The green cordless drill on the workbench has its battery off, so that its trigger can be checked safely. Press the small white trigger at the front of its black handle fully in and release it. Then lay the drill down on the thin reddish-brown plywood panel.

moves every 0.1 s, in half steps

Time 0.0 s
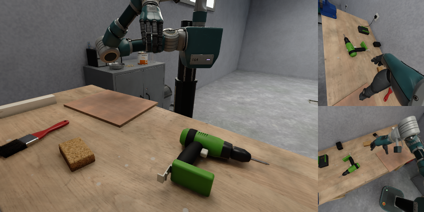C524 R497514409500600501514501401096t515488623i521606624m504606625r487607622l472604602e440520460

R503498503
hold
R504498502501502498500
R507500499502504494500
R512502496504506491500
R518504494505508489500e500500500
R520504493506512485500e499496502
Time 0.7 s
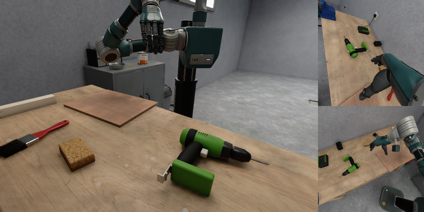C524 R499514408506600503510503401096t515488623i521606624m504606625r487607622l472604602e440521459

R523504492508514482500e499496502
R526504489510518476500e500498500
R530506486513520473500e505500493
R533506483516524472500e506500490
R536506482517526470500e506500492
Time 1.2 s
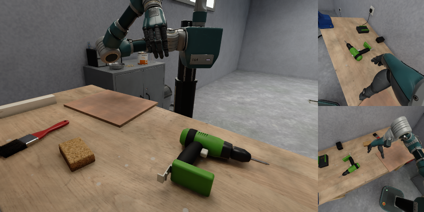C524 R506516405526596511495513401096t515488623i521606624m504606625r487607622l472604602e442520457

R538508481520530467500e506500492
R541508480523534466500e506498490
R542508476525536465500e507498488
R544508473528540464500e507496488
R545510471532544464500e508500486
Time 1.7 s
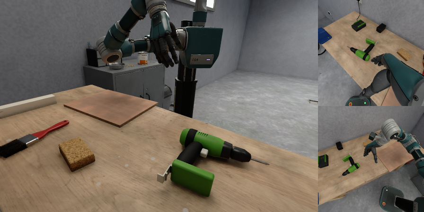C524 R516517400554583517476534409096t515488623i521606624m504606625r487607622l472604602e444520453

R545512471535546463500e511496485
R544512468537550463500e511496485
R542514466541554465500e511496485
R541516463544556466500e515494480
R541520463548558468500e515492480
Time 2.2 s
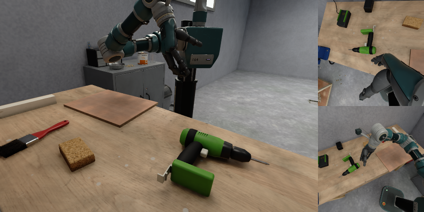C524 R529520390584554508458573446096t515488623i521606624m504606625r487607622l472604602e447519448

R538522462550562469500e514492482
R534524460551564471500e514490482
R530528458552566474500e514488482
R528532460555568477500e517488479
R525534461557570478500e517490481
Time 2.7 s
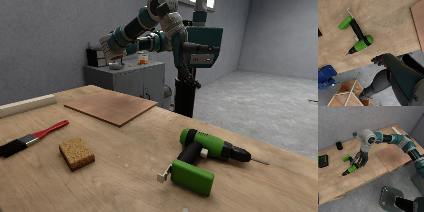C524 R536525379591536482464593501096t515488623i521606624m504606625r487607622l472604602e452516443

R522536462558572481500e517486481
R517540464559572483500e516488483
R512540466558572485500e519486480
R509542469557574487500e518488482
R505542472559574488500e515482485
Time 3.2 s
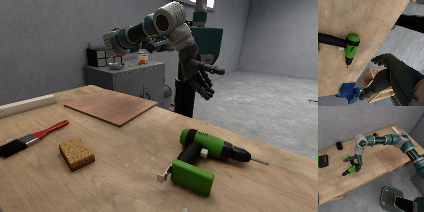C524 R540537367571544445503576564096t515488623i521606624m504606625r487607622l472604602e456513438

R504542476558574490500e518484484
R499540476556574491500
R498538478553574492500
R496538479552574494500
R493532480550572495500
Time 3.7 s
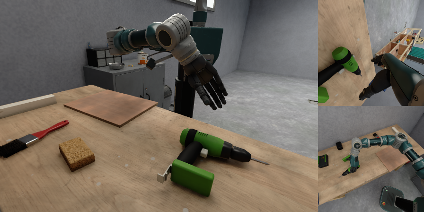C524 R538547361539567437550542576096t515488623i521606624m504606625r487607622l472604602e461511434

R492528482548570494500
R492524484545570495500
R491522485542568494500
R489518485539566495500
R490514483535562493500
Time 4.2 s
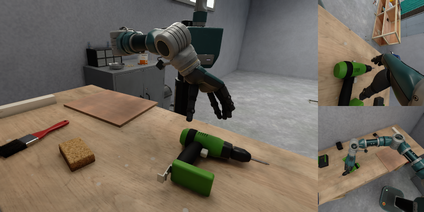C524 R535555356509589455589513544096t515488623i521606624m504606625r487607622l472604602e465511431

R490510483533560494500
R490508483529556493500
R490506483526554494500
R490504483524550495500
R490500483520546493500
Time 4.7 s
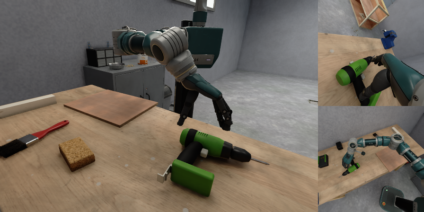C524 R531558352497598480600502497096t515488623i521606624m504606625r487607622l472604602e467510429

R491498485518540494500
R490500487516536494500
R495498487513532495500
R494496489510528496500
R495496491508524497500
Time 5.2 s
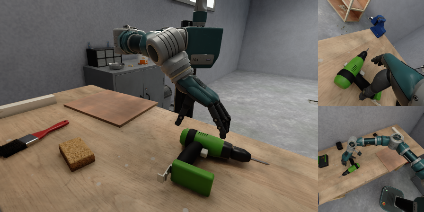C524 R529558348499600496593500463096t515488623i521606624m504606625r487607622l472604602e468509429

R496496494506518496500
R497498497505514498500
R499496497
hold
hold
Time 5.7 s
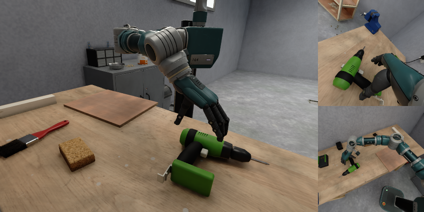C524 R528558347500600500589500454096t515488623i521606624m504606625r487607622l472604602e468508428

R503500503500500500500
hold
hold
R501498503
hold
R502496505
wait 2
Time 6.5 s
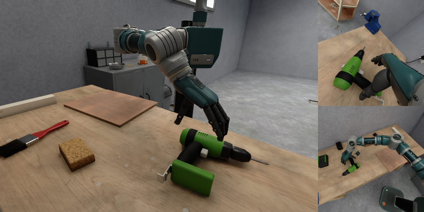C524 R528558347500600500589500454096t515488623i521606624m504606625r487607622l472604602e468508429

hold
R504520502t500503501i500497501m500496500r500496500l500497502
R504542500t500509501i500491501m500491500r500491500l500493504
R504560500t500504501i500495501m500499500r500494500l500496502
R504562500t500518503i500491502m500495500r500494500l500496502
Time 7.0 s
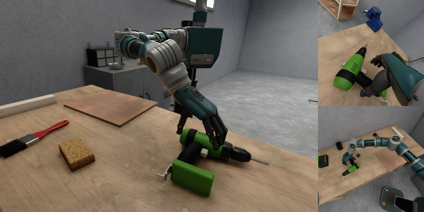C524 R528566346500600500589500454091t515494624i521599626m504601625r488599622l472598606e469512428

R506558502t500503500i500498500m500496500
R504550502t500503500i500497500m500495500r500496500l500498501
R501538503497500501500t500497498i500500499m500496500
R501526503t500503500i500499500
R503514503t501521500i500490501m500493500
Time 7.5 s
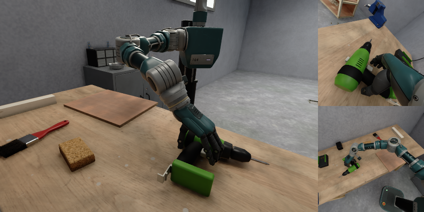C524 R528577347500600500589500454078t515501625i521595626m504595625r488595622l472595607e470517428

Rt500503500i500499500m500499500
Rt500494499
Rt499487499i500505499
R501498503t500493499
Rt500506500i500496500m500494500r500495500l500495502
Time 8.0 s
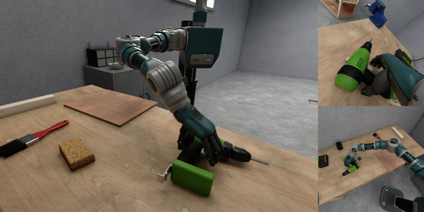C524 R529577346500600499589500454080t515499624i521594626m504594625r488595622l472595607e470517428

Rt500512500i500490500m500488500r500489500l500490502
Rt500512500i500489500m500488500r500488500l500489502
Rt500511500i500490500m500488500r500488500l500489500
Rt500510500i500489500m500488500r500488500l500488500
Rt500498500i500492500m500488500r500488500l500488500
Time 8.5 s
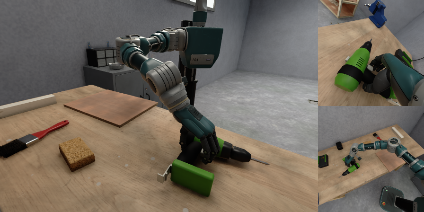C524 R528577346500600499589500454053t515512625i521582626m504577625r488579622l472579609e470517428

Rt500505500i500497500m500500499r500497500l500498500
Rt501522496i500491498m500502499
Rt503538491i499484497m500500499
Rt503540488i499480496m500494498
Rt504537488i499476495m500487497r500499500
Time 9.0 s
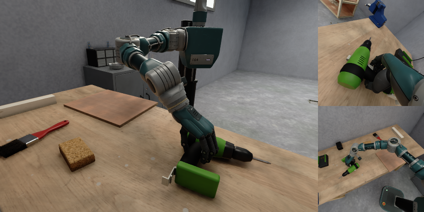C524 R528577346500600499589500454039t514523623i521582625m504571624r488576622l472577609e470517428

Ri499471494m500489498r500493500l500494500
Ri499469493m500490498
R503496503m501492498
Rt506535488i499471493
Rr500494498
hold
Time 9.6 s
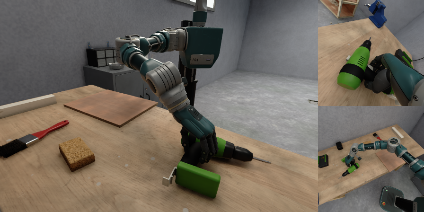C524 R528578346500600499589500454038t514521624i521580625m504568624r488569622l472571609e470517428

Rt504528492i499478496m500495499r500496499
Rt501510498i500493499m500499499r500500501
R502496501500500500500t499500500i500501500m500501500r500502501l500501500
R500496500t500499500i500502500m500502500r500503500l500502500
R498496499t500499500m500502500r500503500l500503500
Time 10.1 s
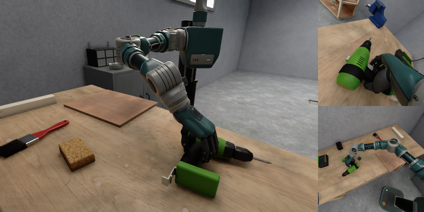C524 R529577346500600500589500454045t514517624i522585625m504569624r487570622l472572609e470518428

R497498497t500500499i500499500m500503500r500504500l500503500
R497502492500498500500t499495499i499501500m500508500r500507500l500507500
R497506486500496500500t500489500i499507500m500514501r500513500l500514500
R496510483502496501500t500483500i499513500m500518501r500517500l501514500
R494512482502496501500i499514499m500516501r500516500l501512499
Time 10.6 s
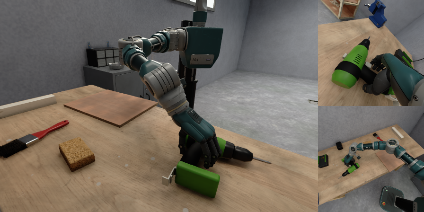C524 R528578344500600500590499456061t514510624i521590626m504580625r487581622l472584610e473519426

R492512484499496502500t500493500i500506499
R490510487499496502500t500499500i500499500l500505498
R492506492500496500500i500495501
Ri500495500
R499500502i500495500
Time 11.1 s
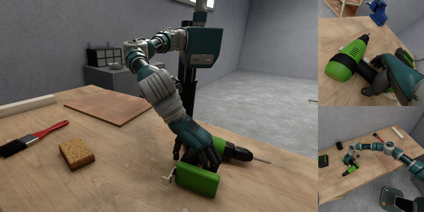C524 R525581339500600500591500459080t515500624i521596626m504593626r487594622l473593608e478521424

hold
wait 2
Rt500507500i500494500m500495500r500496500l500494501
Rt500512500i500489500m500489500r500490500l500488501
Rt500513500i500488500m500488500r500489500l500487501
Rt500512500i500488500m500488500r500489499
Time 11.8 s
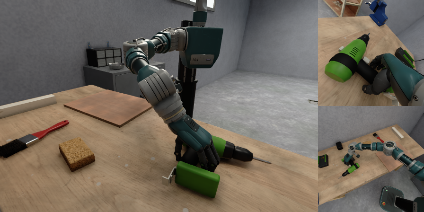C524 R525581340500600500591500459063t515508624i521586625m504586626r487588622l473583610e478521424

Rt500511500i500488500m500488500r500488499l499492499
Rt500510500i500488500m500488500r500488500l500489500
Rt500509500i500488500m500487500r500488500l500489500
Rt500496500i500488500m500487500r500488500l500489500
Rt500502499i500499499m500500499r500494500l500498500
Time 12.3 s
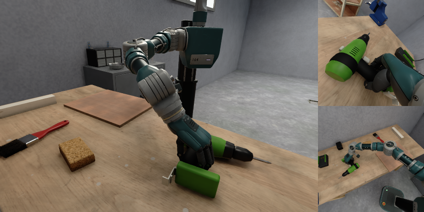C524 R525581340500600500591500458030t515520625i521565626m504565626r487568622l472566609e478521424

Rt501514497i500497498m500501498
Rt503534490i500487495m500495497r500497500l500499500
Rt504542485i499481494m500489497r500495500l500496500
Rt504534487i499481494m500490497l500496499
Ri499480493m500492497r501494498l501494499
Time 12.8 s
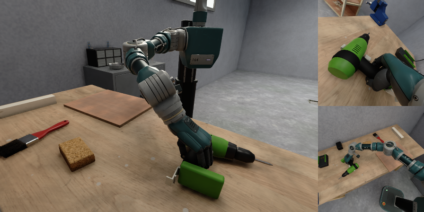C524 R525581340500600500591500459009t517536621i520562624m504557622r487561622l472567610e478521424

Rt502524490i500479492m500496499r501495498l501493498
Rt501523491m500498500
Rt501524490
R501494503
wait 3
R501488503
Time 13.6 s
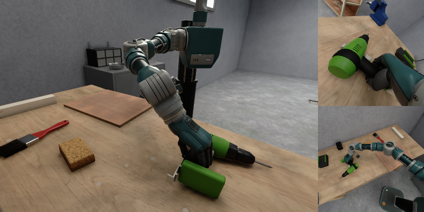C524 R525581340500600500591500459009t517535622i522561624m504556623r488557620l473566609e478521424

R501478503
R501468503t500525489
R502456505
R502446505
R502434505
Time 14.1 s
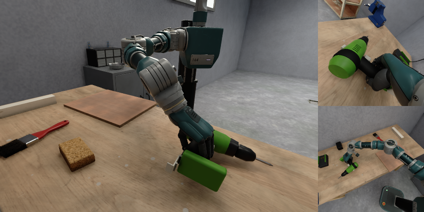C524 R525575339499600500591501459009t517535621i521562624m504556623r488557620l473565609e476517424

R502436505t499524490
R505444504
R505466504
R503482503
hold
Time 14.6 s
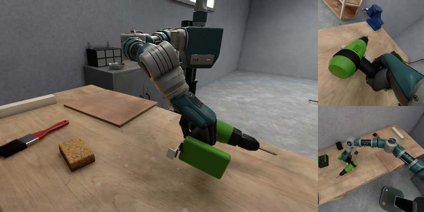C524 R525566339499600500591501459009t516535621i521561624m504556623r488557620l473565609e476513424

R502490505502500494500
R502490505
hold
R495490513502502496500
R482486527502504494500t499524491i499478492
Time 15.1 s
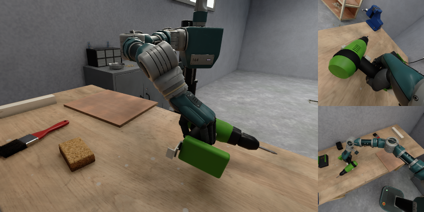C524 R525566340500600500591500458009t516535621i521562624m504556623r488557620l473565609e475513425

R466480546502506494500
R451474562500508494500
R439474574500512494500
R431474584500514494500
R428478589502514494500
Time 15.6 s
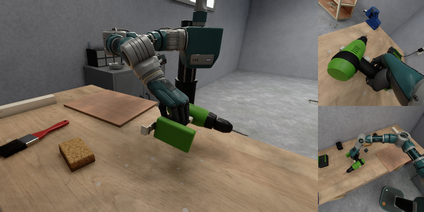C524 R510562357502600499586498450010t515533622i526560624m504555622r488557620l474565609e455511439

R427482591502512494500
R425488592502514494500
R425490592500514494500t501527489i494480491l498495499
R425492592501514492500
R426494590503512493500
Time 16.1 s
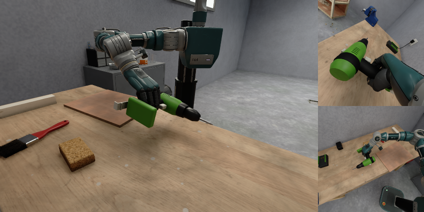C524 R491560379505600497580495440009t511534621i519562624m504555622r488556620l473563608e437511465

R424496590502514494500t506524491i500479492r500499500l499496500
R426494590502514494500
R425492592500514494500
R425492592500512494500i499477491r500499500l498496500e483496614
R425494592500514494500e491500615
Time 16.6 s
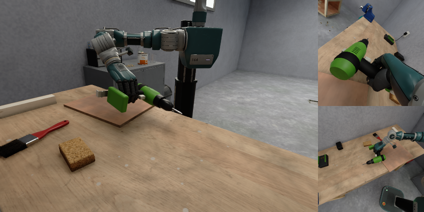C524 R472560401506600496572493431010t513534621i519562624m504555622r488555620l473562609e429510494

R426496590503514493500e499502612
R426492590500514494500t505524491i502478491r500499500l498496499e506502611
R425494592500512494500t503523492i503478492m501496499e516504606
R425494592500514494500t501517494m501495499l499496499e521506600
R426494590502514494500e525506595
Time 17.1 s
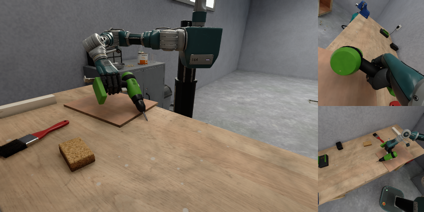C524 R454560421509599494564490424000t518540620i525552622m505552621r488554620l475557608e432510522

R426496590502512494500i495488495r500499500e530510590
R426496590502510496500t502517494i494492496m499501500l496500501e532510580
R426502590502506496500t502513496i495493497m499503501r500500501l496499500e531514567
R425516588t502507498i497493497l498498500e526512552
R437536573t502502500i499494498m500503501l499497500e520516534
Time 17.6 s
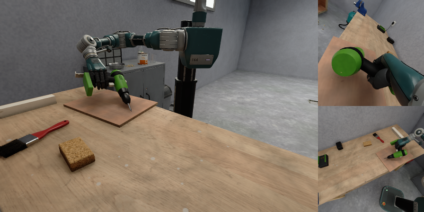C524 R436562443512599492557487419000t515541621i521553622m504552622r488554621l472556608e440513542

R458552550504500500500t502501500i499495498m500502501e510514517
R480554526m500502501e503512503
R493552512506500502500i500495499l499501500e499514497
R499534502t502513496i500492498m500498500r500499500l499499500
R503528499t502517494i500490497m500496499
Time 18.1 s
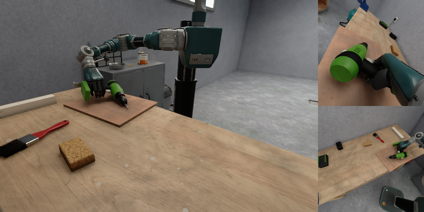C524 R429575451511599493557488419003t515535623i520553623m504554623r488554621l472554608e442517545

R505518498
R506512496t501512497m500499500r500499500l500498500
R506506496t500508499i499493498m500501501
Rt500506499i499495498m500502501l501499500
Rt501506499i500496499m500502501l501500500
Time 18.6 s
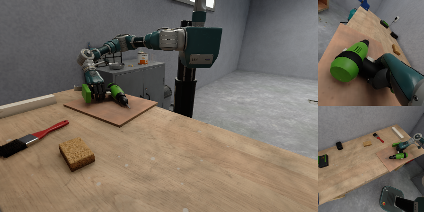C524 R429579451511599493557488419002t515536623i520552623m504552623r488552621l472553609e441518544

Rt501504499i500498500m500503501
Rt501502500i501500501r499501500l501500500
R503500499500500504500t501501500r500501500
Rt500501500i500498499m500499500r500501500
R503498499503500503500t499500500i499498499l499500500
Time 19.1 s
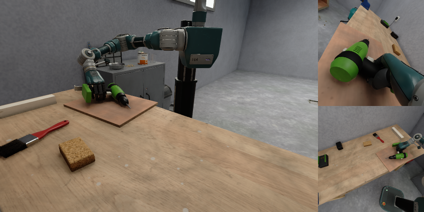C524 R429579451510599493558489419005t515535623i521555624m504554624r488553621l473554609e442518544

R503496499507500505500t499499500i499500499m500500499r500501500l499501500
R503496497508500508500t500498500m500502500r500502500l500502500
R503494497509500510500t500498500i500502500m500503500r500503500l500503500
R505494498509500510500t500495500i501507500m500508501r500507500l500507500
R505492498508500508500t500488500i501516501m500515501r500511500l500518500
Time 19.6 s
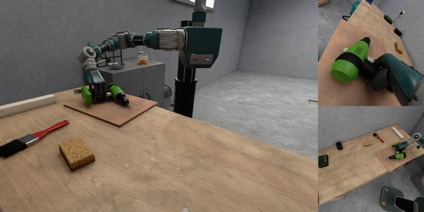C524 R429578451503600500558498419016t515528624i520559624m504559624r488559621l472560609e440514543

R505490498507500505500t500480500i501524501m500518501r500516501l502526499
R503482499503500503500t500475499i501530500m500520501r500518501l503529498
R502470501t500478500i501532498m500520501r500522501l501522498
R501448503t500484500i501531495m500520500r500524500l500514498e502494505
R500428506t500490501i500512500m500518500r500520499l499508497e503490508
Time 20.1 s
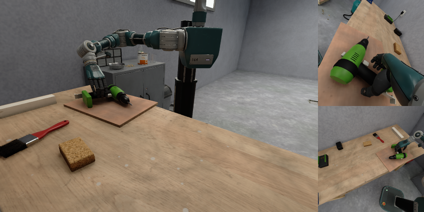C524 R429570451502600502558500419085t515498624i522605622m504590625r488590622l473595607e440511543

R494408515t500496501i499499502m500511500r500513499
R486398522t500499500i499492503e508482512
R482410527
R483430525i500498501
R489462515
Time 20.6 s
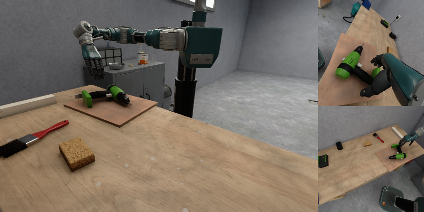C524 R425549457502600501558500419088t515495624i521599625m504598625r488599621l473596607e443507546

hold
Ri500499500
R503500499
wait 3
R504500495
hold
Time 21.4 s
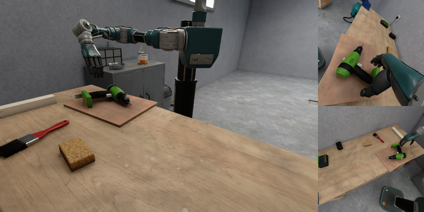C524 R425549457502600502558500419088t515495624i521598625m504598625r488599621l473596607e443506546

hold
hold
hold
hold
hold
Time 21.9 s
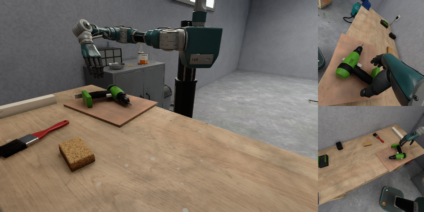C524 R425549457502600502558500419088t515495624i521598625m504598625r488599621l473596607e443506546

hold
hold
hold
hold
hold
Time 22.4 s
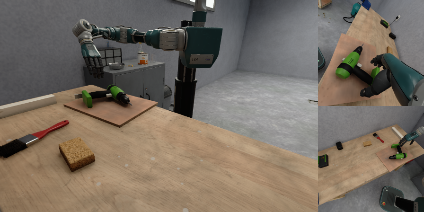C524 R425549456502600502558500419088t515495624i521598625m504598625r488599621l473596607e443506546

done
